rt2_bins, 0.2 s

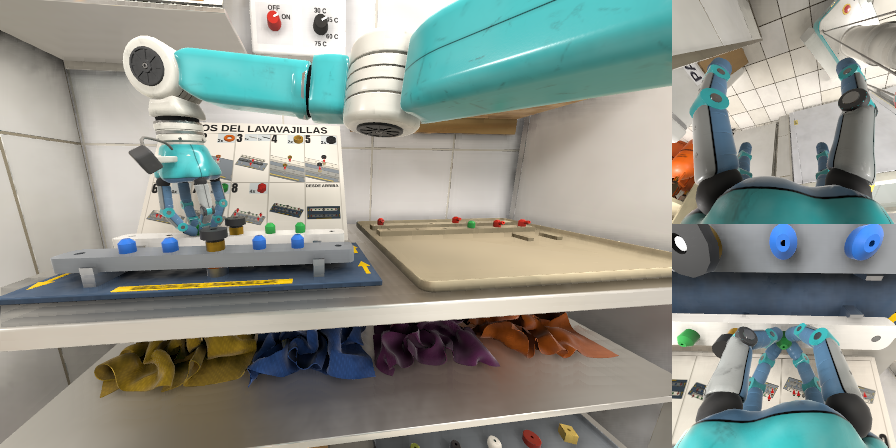R 572 -71 57, 6 -7 -100, 96 29 4, 11, tips 0 -11 122, 12 0 122, 0 13 123, -13 0 123. L 295 341 126, 0 0 -100, 0 -100 0, 126, tips 0 73 123, 73 0 123, 0 -73 123, -73 0 123. Base. Head -34 12. Camera 154 -52 135, 81 -55 -20, -56 -83 0

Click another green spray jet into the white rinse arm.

0 128 128 129 128 128 128 255 128 121 132 138 128 135 128 139 136 116 129 136 128 128 128 128 128 128 0 128 128 128 128 128 128 128 128 128 128 128 128 128 128 128 128 128
